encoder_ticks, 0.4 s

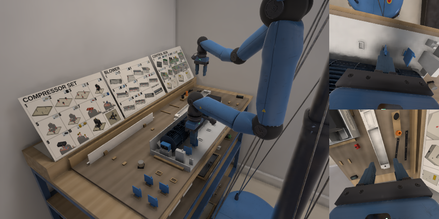R joints 24 38 65 0 -104 70, 603 -443 203, 0 0 -100, 100 -7 0, 51. L joints -15 -11 106 0 -95 14, 357 143 55, 0 0 -100, 0 100 0, 2. Torso joints 806. Base. Camera -1 909 666, 50 -73 -46, -83 -56 -2
2316,2485,2788,2049,868,2849,51,1882,1923,3255,2048,965,2211,2,806,0,0,2048

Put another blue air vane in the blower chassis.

2316,2487,2783,2049,870,2849,51,1878,1924,3243,2048,975,2215,0,806,0,0,2048
